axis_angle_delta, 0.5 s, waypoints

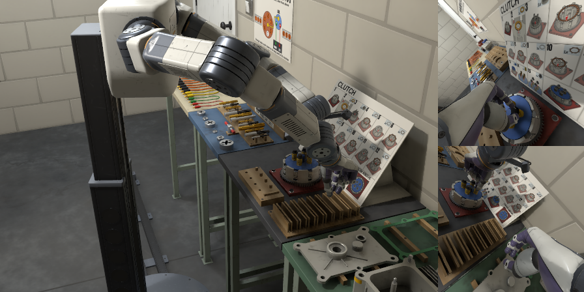R 567 -296 1022, 0 0 -100, 71 70 0, 10, tips 15 34 124, 23 59 125, 6 59 126, -10 40 66, -21 39 59. L 552 6 978, 1 1 -100, 2 -100 -1, 3, tips 15 -34 124, 16 -59 126, 6 -44 74, -10 -40 66, -21 -39 59. Base. Camera 290 -1412 1746, -2 89 -46, 100 1 -2

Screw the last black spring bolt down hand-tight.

right position: 0.0 0.0 0.0; thumb: 0.1 0.0 0.0; ring: 0.0 0.0 0.0; little: 0.1 0.0 -0.1
left position: 0.1 0.0 0.0; rotation: 0.01 0.01 -1.00 53.0; gripper: 0.0; thumb: 0.2 -1.9 -0.8; index: 0.4 2.2 -0.9; middle: 0.0 0.0 -0.5; ring: 0.0 0.0 -0.5; little: 0.1 -0.1 -0.5
base: 0.0 0.0 0.0
